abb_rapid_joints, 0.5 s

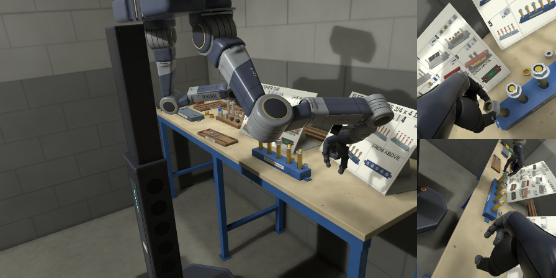R joints 84 50 -80 67 86 -90 -102, 376 -406 143, 0 0 -100, 14 99 0, 23, tips 16 20 124, 15 73 125, 7 43 74, -10 41 66, -21 39 60. L joints 51 16 -93 97 -8 -68 43, 438 51 126, 0 1 -100, -100 9 0, 9, tips 15 -29 124, 16 -63 126, 6 -44 69, -10 -40 61, -21 -39 55. Torso joints 809. Base. Camera -357 -979 595, 43 83 -35, 87 -48 -8
T_ROB_R: MoveAbsJ [84.2,50.4,-79.9,67.3,85.9,-90.3,-102.3], vmax, fine, tool0;
T_ROB_R: g_MoveTo 23.3;
T_ROB_R: Set_thumb [15.5,19.9,124.1];
T_ROB_R: Set_index [15.1,73.0,125.3];
T_ROB_R: Set_middle [6.6,43.5,73.8];
T_ROB_R: Set_ring [-10.1,40.6,66.0];
T_ROB_R: Set_little [-21.4,38.9,59.7];
T_ROB_L: MoveAbsJ [50.7,16.3,-93.5,97.5,-8.2,-68.2,43.0], vmax, fine, tool0;
T_ROB_L: g_MoveTo 9.1;
T_ROB_L: Set_thumb [15.1,-29.2,124.3];
T_ROB_L: Set_index [15.8,-62.9,125.8];
T_ROB_L: Set_middle [6.2,-43.6,68.9];
T_ROB_L: Set_ring [-9.7,-40.5,60.8];
T_ROB_L: Set_little [-21.0,-39.5,54.8];
Set_torso [809.2];
Set_base [0.0,0.0,0.0];

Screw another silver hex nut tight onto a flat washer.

T_ROB_R: MoveAbsJ [84.1,50.4,-79.8,67.1,85.9,-90.3,-102.4], vmax, fine, tool0;
T_ROB_R: g_MoveTo 23.1;
T_ROB_R: Set_thumb [15.6,19.9,124.1];
T_ROB_R: Set_index [15.4,72.9,125.3];
T_ROB_R: Set_middle [6.6,43.5,73.9];
T_ROB_R: Set_ring [-10.1,40.7,65.9];
T_ROB_R: Set_little [-21.3,38.9,59.7];
T_ROB_L: MoveAbsJ [51.8,43.8,-103.5,92.5,44.7,-45.8,-3.3], vmax, fine, tool0;
T_ROB_L: g_MoveTo 0.0;
T_ROB_L: Set_thumb [16.0,-40.5,121.4];
T_ROB_L: Set_index [17.4,-50.8,122.5];
T_ROB_L: Set_middle [6.2,-43.7,64.1];
T_ROB_L: Set_ring [-9.7,-41.6,57.1];
T_ROB_L: Set_little [-21.1,-40.8,51.9];
Set_base [-0.1,0.1,0.0];
